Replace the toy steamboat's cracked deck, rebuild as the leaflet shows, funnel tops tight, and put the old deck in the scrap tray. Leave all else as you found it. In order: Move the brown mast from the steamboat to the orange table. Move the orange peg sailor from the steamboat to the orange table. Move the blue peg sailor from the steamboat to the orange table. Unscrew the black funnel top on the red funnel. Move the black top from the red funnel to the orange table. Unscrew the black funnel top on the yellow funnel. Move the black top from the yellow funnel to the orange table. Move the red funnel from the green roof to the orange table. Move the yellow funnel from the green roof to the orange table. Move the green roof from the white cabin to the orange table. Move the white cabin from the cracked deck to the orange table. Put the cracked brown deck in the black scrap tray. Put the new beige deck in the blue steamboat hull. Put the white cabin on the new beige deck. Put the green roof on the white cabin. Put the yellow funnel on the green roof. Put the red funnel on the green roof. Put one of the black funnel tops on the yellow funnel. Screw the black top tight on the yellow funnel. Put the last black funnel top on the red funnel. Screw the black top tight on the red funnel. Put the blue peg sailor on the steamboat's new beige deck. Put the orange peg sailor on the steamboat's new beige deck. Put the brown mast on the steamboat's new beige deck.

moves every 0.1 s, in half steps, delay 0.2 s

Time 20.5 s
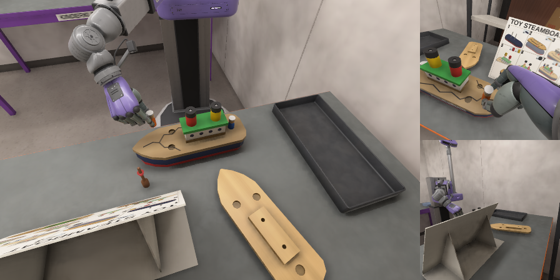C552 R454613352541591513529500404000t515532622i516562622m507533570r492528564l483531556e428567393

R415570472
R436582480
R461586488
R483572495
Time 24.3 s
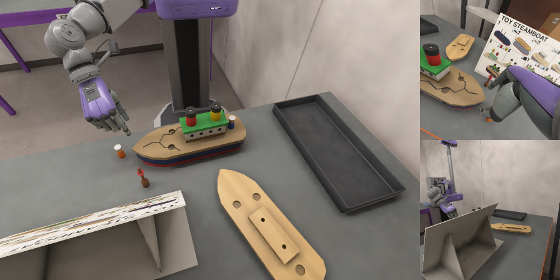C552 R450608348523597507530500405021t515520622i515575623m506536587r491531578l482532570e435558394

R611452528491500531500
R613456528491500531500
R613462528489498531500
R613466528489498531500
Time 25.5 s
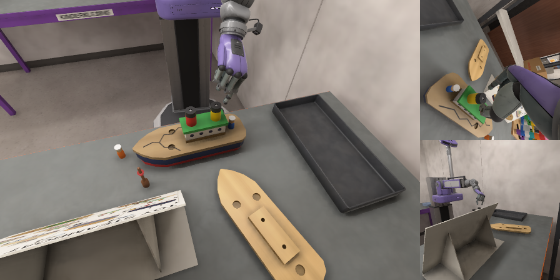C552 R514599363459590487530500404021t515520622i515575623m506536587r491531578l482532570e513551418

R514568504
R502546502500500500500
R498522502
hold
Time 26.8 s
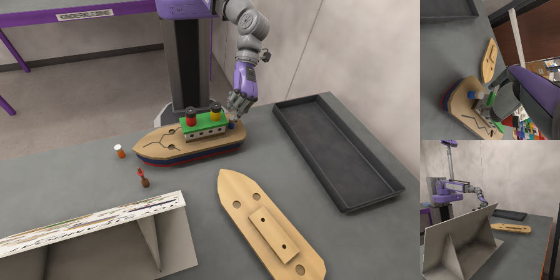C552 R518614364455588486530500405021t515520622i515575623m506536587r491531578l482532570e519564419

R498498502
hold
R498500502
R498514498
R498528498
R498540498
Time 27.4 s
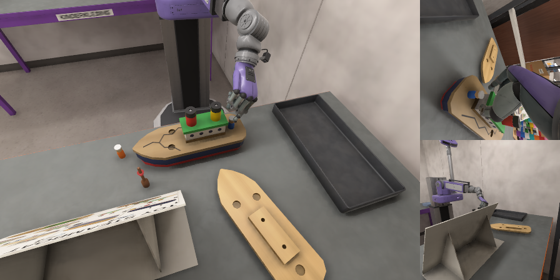C552 R518615364455588486530500405021t515520622i515575623m506536587r491531578l482532570e518565419

R498544500
R498540500
R498528500t500502500i500493500
R498516502t500506500i500490499
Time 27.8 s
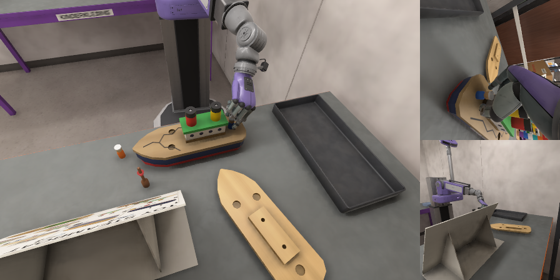C552 R518624363455588486530500405021t515520622i515575623m506536587r491531578l482532570e519572418

Rt500509500i501490499
Rt500511500
Rt500509500i500498500
Rt500504500i499500500
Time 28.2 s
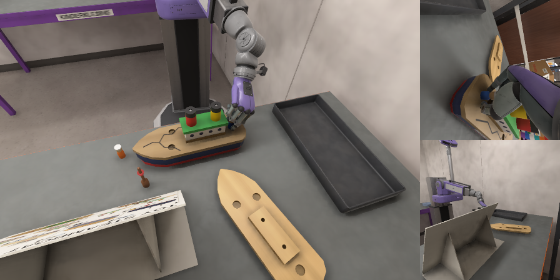C552 R518626363455588486530500405007t515528622i516565622m506536586r491531578l482532570e519574418

Ri500499500
Rt500499500i500497500
Rt500503499i500498500m500500501r500500499
Rt501508497i501494499m500499498r500499497l501499498
Rt501513496i501489498m500498496r500499496l501499496
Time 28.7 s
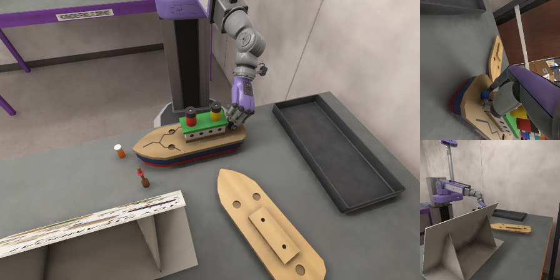C552 R518626363455588486530500405004t515531622i515564622m506536586r491531578l482532570e519574418

Rm500498496r500499496l502499496
Rt501508498i501492498m500498496r500499496l502500496
Rt501505499i501496499m500499496r500499496l501500496
Rm500499496r500499496l501499496
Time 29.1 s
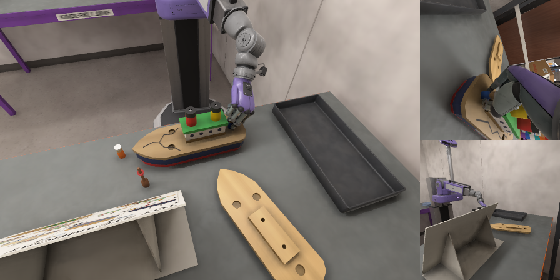C552 R518626363455588486530500405000t515533622i516563622m506534581r491530575l483531566e519574418

Rm500499496r500499496l500500497
R498492500m500500497r500500496l500500499
R498480500
R500468502
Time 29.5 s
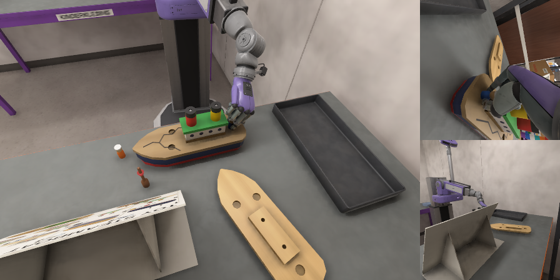C552 R518626363455588486530500405001t515533622i516564622m507533577r492529570l483531561e519574418

R500460502
R519464507
R546468516
R571492526
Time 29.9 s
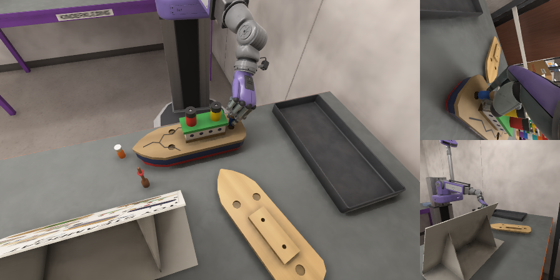C552 R520619364455588486530500405001t515533622i516564622m507533576r492529570l483531561e520568419

R582520530
R581548527t501506498i500494499r500500498
R569570523t501508498i501492499m500499498r500500497l501500500
R550576518t501509497i501491498m500499497r500500496l501500498
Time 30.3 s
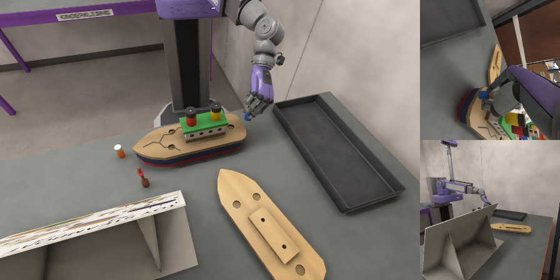C552 R535622369455588486530500405001t515533622i516564622m507533576r492529570l483531561e533571422

R527572510t501510497i501490498m500499496l501500497
R509556506t501511496i501488497m500500496r500500496
R502536502i502488497r500500496
R500516502t501510497i501490498l500500499
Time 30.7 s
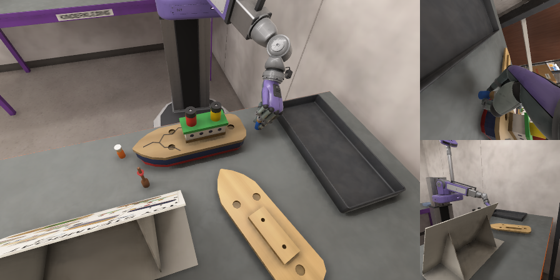C552 R542636371455588486530500404000t515533622i516563622m507533572r492529566l483531558e539583423

R498506502t501507498i501494499
Rt501505499i501496499m500500502r500500499l501500502
Rm500500503r500500501l501500504
Rm500500504r500500502
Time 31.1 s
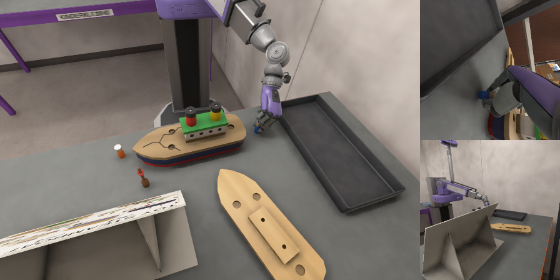C552 R542639371455588486530500405000t515533622i516563622m507533571r492529565l483531557e539585423

Ri500495499m500500503r499500502l500500504
hold
hold
hold
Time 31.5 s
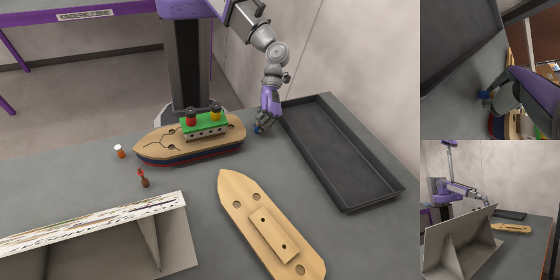C552 R542639371455588486530500405000t516533622i515564622m507533575r492529568l483531560e539585423

R498500500
R498502500t500503499i500496499m500500501
Rt500501500i500499500r500500499l500500501
R498502502t500499500i500501500m500500499r500500499l500500499
Rm500500499r501500500l500500499
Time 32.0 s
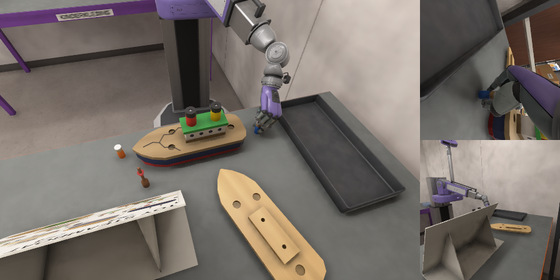C552 R542639371455588486530500405001t515533622i515564622m507533576r492529569l482531561e539585423

Rt500499500i500501500r499500500l501500500
Rt500499500i500501500r499500500l500500501
Rt500497500i500503500r499500500
Rt500492500i500508501m500501503r500500503l500500502
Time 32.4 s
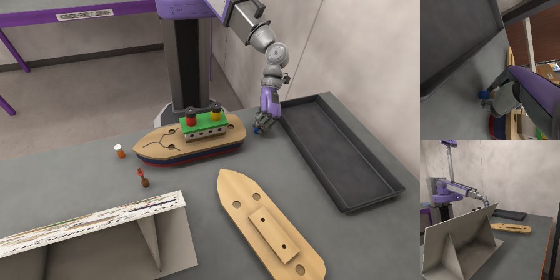C552 R542639371455588486530500405003t515531622i515565622m507533575r491529569l482531560e539585423

Rt500489500i500510501m500502505r500500504l500501506
Rm500503505r500502507l500501505
Rm500502505r500502506l500502504
Ri499500500r500501503l501501502
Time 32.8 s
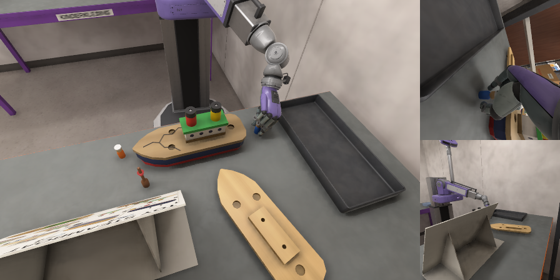C552 R542639371455588486530500405018t515522622i516575623m507535579r491530573l482531565e539585423

Rm499501506r500501502l501501505
R498488500l500500504
R498470500l500500502
R498452500l500500502
R498438502
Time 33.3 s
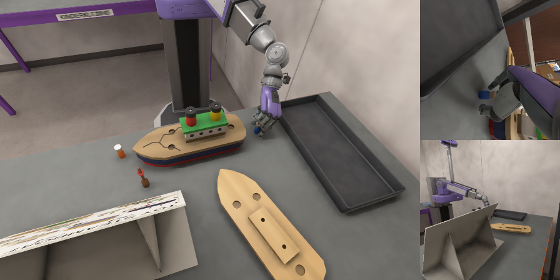C552 R542638371455588486530500405021t515520622i515575623m506536586r491532578l482532569e539583423

R494424499500506498500
R485406495502514498500
R469396489503530494500
R452396482502550490500
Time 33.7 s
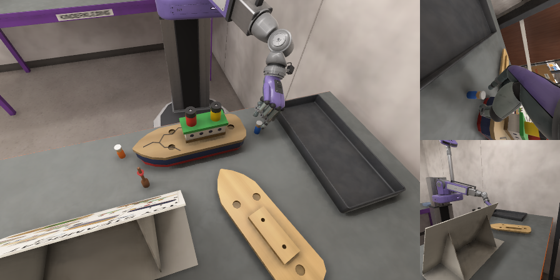C552 R542625371456589487527500404021t515520622i515575623m506536586r491532578l482532570e538571423

R435404475501572484500
R422414469499588482500
R410426467495598481500
R406440467491602482500
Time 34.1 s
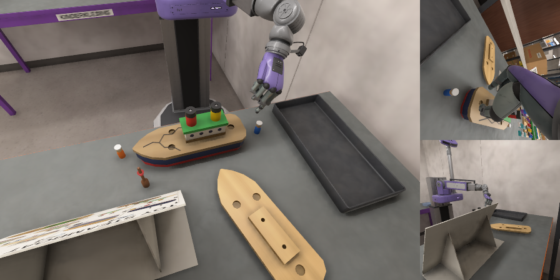C552 R532606368462593504490500401021t515520622i515575623m506536586r491532578l482532570e536554413

R406452469488602484500
R404458470484604485500
R403464472482604489500
R403472472479606491500
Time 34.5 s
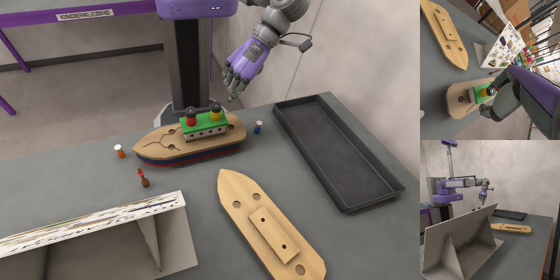C552 R515594362484597517429501430021t515520622i515575623m506536586r491532578l482532570e528544396

R405484473479606495500
R405498473478604498500
R420518479481594503500
R445540487489578504500
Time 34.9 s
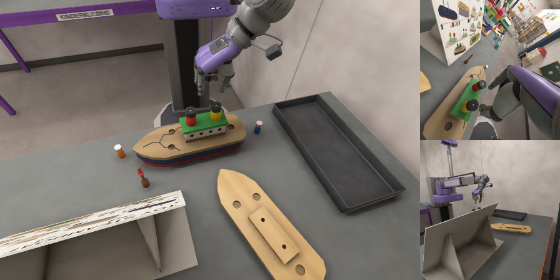C552 R497590356500600508400501494021t515520622i515575623m506536586r491532578l482532570e515541380

R473544494495558503500
R490530498498540502500
R496512499500524502500
hold
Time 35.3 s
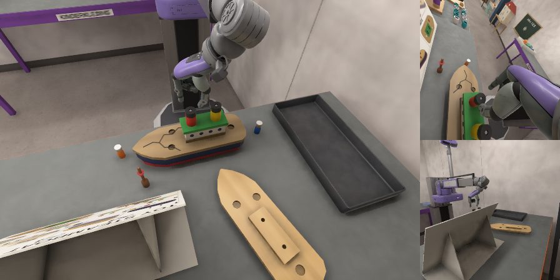C552 R488597354500600500409500542021t515520622i515575623m506536586r491532578l482532570e508547369

hold
hold
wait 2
Rt500499500i500502500m500500501
Rt500493501i501509499m500505507
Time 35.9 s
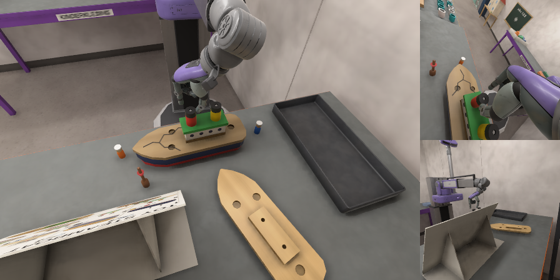C552 R488598353500600501413499549021t515520622i515575623m506536587r491532578l482532570e508548367

Rt500483502i504518499m499525529
Rt500475500i507523497m498548535
Rt500477499i507521496m501557527
Rt500485498i506513497
Rm502527501
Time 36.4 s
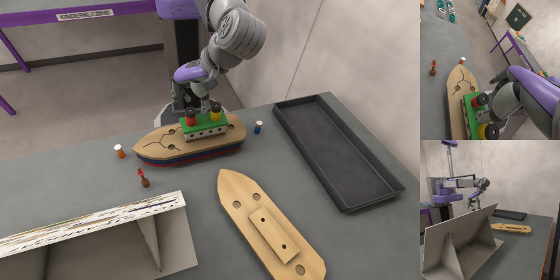C552 R488598353500600501413499549076t515497623i521598621m504578622r491532578l482532570e508548367

hold
hold
R500502502500502500500t500503500i500497501m500495500
R499508504498504500500t500507500i500494502m500490500
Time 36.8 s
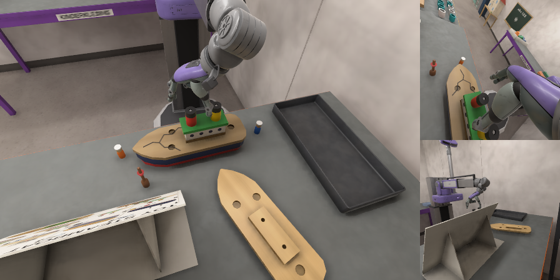C552 R488598353500600501413499549093t515490622i524604619m506605623r491532578l482532570e508548367

R497510504498506500500t500510500i500491503m500489500
R497510504500506498500t500511500i500490503m500490500
R498510502t500511500i500489502m500490500
R498510502500504500500t500511500i500489502m500489500
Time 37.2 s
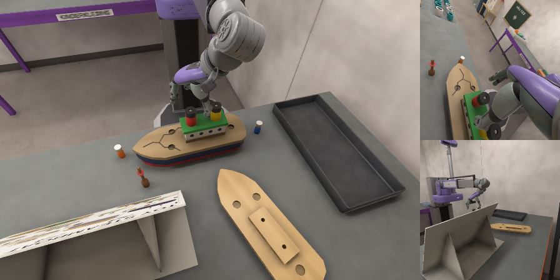C552 R488600354500600500414500552080t515500622i524595622m506593623r491532578l482532570e508549367

R498510502500504500500t500510500i500489501m500489500
R500508502500506500500t500508500i500489500m500489500
R499508504t500506500m500495500
R497508504498504500500t500505500i500494500m500496500
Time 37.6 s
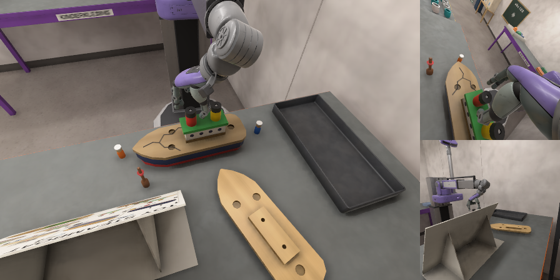C552 R488602354500600500416500554054t515512622i524581623m506580623r491532578l482532570e508551366

Rt500506500i500499500
R498502502500502500500t500497500i500498500m500498500
Rt500502499i499496499m500496499r500499498l501500499
Rt500498500i500499500m500499500r500499500l500501501
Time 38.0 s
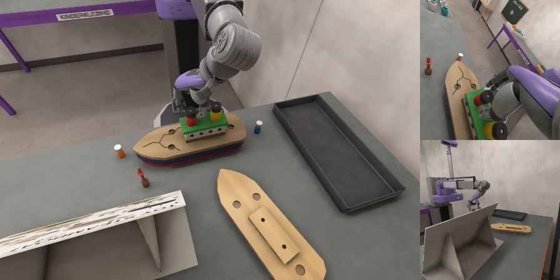C552 R488603354500600500417500556044t515517622i524576623m506576623r491532578l482532570e507553366

Rt500503500
Rt500504500i500498500m500498500
Rt500505500i500494500m500494500
R498500502t500505500r500500499
Rt500505500i500495500m500495500
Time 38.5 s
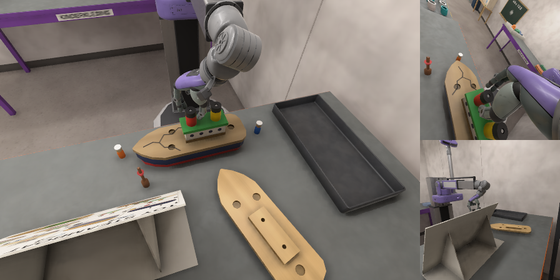C552 R488604354500600500417500556040t515519622i524574623m506574623r491531579l482533571e507553366

Rt500505500i500494500m500495500
Rt500505500m500495500
Rt500505500i500494500m500495500
Rt499505500i500494499m500494500
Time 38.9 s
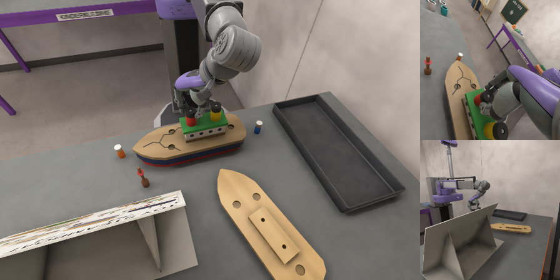C552 R488604354500600500417500556027t516524622i524566623m506567623r491531578l482533571e507553366

Rt500502499i500498499m500498499
Rt500510497i499496499m500495498r500500498l501499499
Rt501518494i498492498m500492496r500499496l501499496
Rt502523492i498489498m499489495l502499496
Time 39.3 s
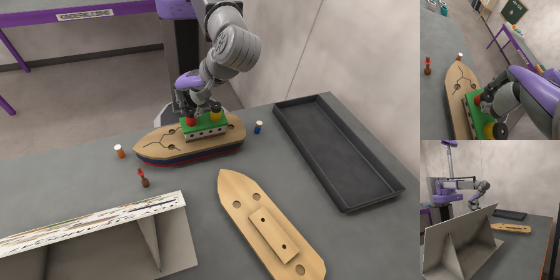C552 R488604354500600500417500556024t515525623i524563623m506564624r491531578l482533571e507553366

Rr500499496l502499496
Ri498489497m499488495r500499496l502500496
Rr500499496l501499496
Rr500499496l501499496
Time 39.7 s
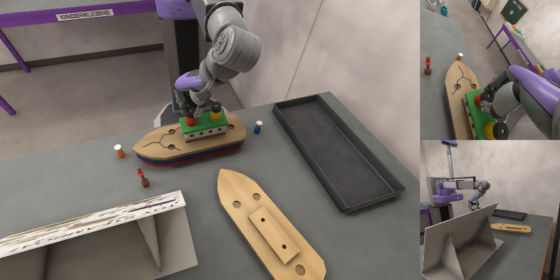C552 R488604354500600500417500556021t516527622i524562623m506564623r491530575l483531566e507553366

Rr500499496l501499496
R500498502500476500500
R500498502500432498500r500499496l500500498
R500498502500398500500
